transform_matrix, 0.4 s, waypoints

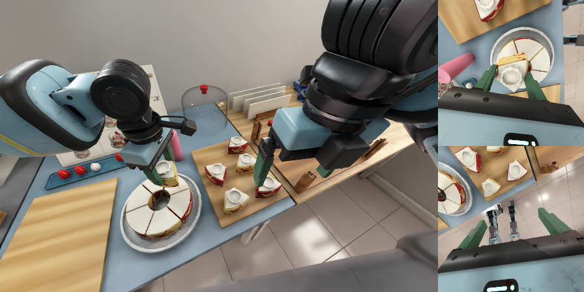R 330 -158 243, 0 0 -100, 0 -100 0, 110. L 444 96 149, 1 -1 -100, -95 32 -1, 59. Base. Camera 211 -12 458, 68 -10 -72, -15 -99 0
right matrix: 1.000 0.000 0.000 0.330 0.000 -1.000 0.001 -0.158 0.000 -0.001 -1.000 0.243; gripper: 0.110
left matrix: -0.318 -0.948 0.007 0.444 -0.948 0.318 -0.005 0.096 0.003 -0.009 -1.000 0.149; gripper: 0.059
base: 0.000 0.000 0.000

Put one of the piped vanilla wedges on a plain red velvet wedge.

right matrix: 1.000 0.000 0.000 0.330 0.000 -1.000 0.000 -0.158 0.000 0.000 -1.000 0.243
left matrix: -0.701 -0.713 -0.001 0.363 -0.713 0.701 0.000 0.172 0.001 0.001 -1.000 0.161; gripper: 0.054
